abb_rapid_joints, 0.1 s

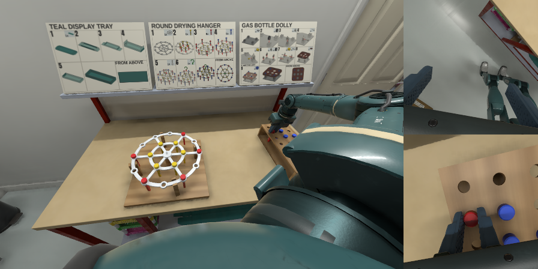R joints 95 93 -120 64 102 -55 -2, 313 -726 924, 18 -11 -98, -51 -86 0, 20. L joints -24 116 28 103 114 -87 24, 406 398 1162, 0 0 -100, 0 -100 0, 110. Torso joints 477. Base. Head -37 42. Camera 96 -51 1412, 59 -45 -67, -61 -79 0
T_ROB_R: MoveAbsJ [94.5,93.1,-120.5,63.5,102.2,-54.7,-1.6], vmax, fine, tool0;
T_ROB_R: g_MoveTo 20.5;
T_ROB_L: MoveAbsJ [-23.5,116.2,28.2,103.0,113.8,-86.9,24.0], vmax, fine, tool0;
T_ROB_L: g_MoveTo 110.0;
Set_torso [476.7];
Set_base [0.0,0.0,0.0];
Set_head [-37.4,41.7];

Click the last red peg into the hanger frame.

T_ROB_R: MoveAbsJ [95.8,94.6,-117.5,65.0,99.1,-58.0,-0.6], vmax, fine, tool0;
T_ROB_R: g_MoveTo 0.5;
T_ROB_L: MoveAbsJ [-23.4,116.1,28.2,103.0,113.7,-86.9,24.0], vmax, fine, tool0;
Set_base [-0.2,-0.1,0.0];
